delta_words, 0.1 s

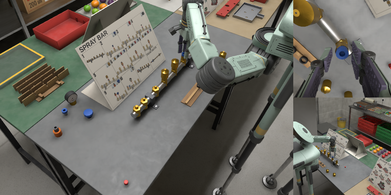R 180 723 932, 0 100 0, -27 0 96, 36. Base. Camera 830, 0 75 67, 100 0 0

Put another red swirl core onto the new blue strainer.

R right 1 up 10 away 1 close 3
